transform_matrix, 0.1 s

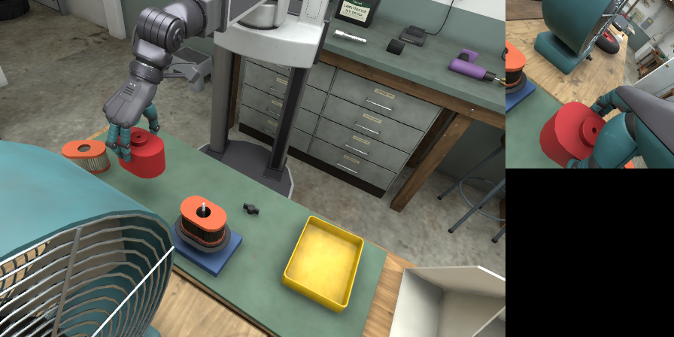R 691 -72 151, 0 0 -100, 97 -24 0, 66, tips 16 6 122, 24 87 123, 6 86 123, -8 29 64, -17 31 56. Camera 1111 240 610, -70 -10 -71, -28 95 13
matrix: 0.240 0.971 -0.003 0.691 0.971 -0.240 0.001 -0.072 0.000 -0.003 -1.000 0.151; gripper: 0.066; thumb: 0.016 0.006 0.122; index: 0.024 0.087 0.123; middle: 0.006 0.086 0.123; ring: -0.008 0.029 0.064; little: -0.017 0.031 0.056

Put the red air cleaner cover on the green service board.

matrix: 0.241 0.970 -0.002 0.691 0.970 -0.241 -0.001 -0.072 -0.002 -0.002 -1.000 0.117; gripper: 0.051; thumb: 0.017 0.033 0.119; index: 0.023 0.072 0.123; middle: 0.005 0.074 0.121; ring: -0.008 0.028 0.063; little: -0.016 0.030 0.058
